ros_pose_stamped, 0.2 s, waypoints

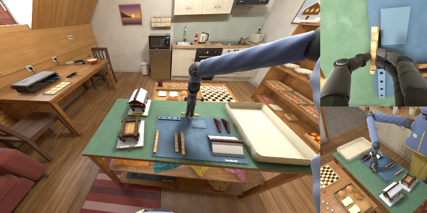R 763 -221 883, 2 -3 -100, -98 17 -2, 13, tips 0 -18 176, 15 17 178, -15 18 178. Base. Camera 142 -31 1479, 76 5 -65, 4 -100 -2
pose: {position: {x: 0.7634, y: -0.2213, z: 0.8826}, orientation: {x: 0.643, y: -0.766, z: 0.016, w: 0.002}}
gripper: {position: 0.0131}
thumb: {thumb_x: 0.0000, thumb_y: -0.0179, thumb_z: 0.1761}
index: {index_x: 0.0152, index_y: 0.0174, index_z: 0.1780}
middle: {middle_x: -0.0152, middle_y: 0.0178, middle_z: 0.1777}
base: {forward: 0.0000, left: 0.0000, turn_left: 0.000}

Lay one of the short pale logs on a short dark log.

pose: {position: {x: 0.7613, y: -0.2172, z: 0.8856}, orientation: {x: 0.643, y: -0.765, z: 0.016, w: 0.002}}
gripper: {position: 0.0002}
thumb: {thumb_x: 0.0000, thumb_y: -0.0073, thumb_z: 0.1720}
index: {index_x: 0.0152, index_y: 0.0085, index_z: 0.1752}
middle: {middle_x: -0.0152, middle_y: 0.0095, middle_z: 0.1749}
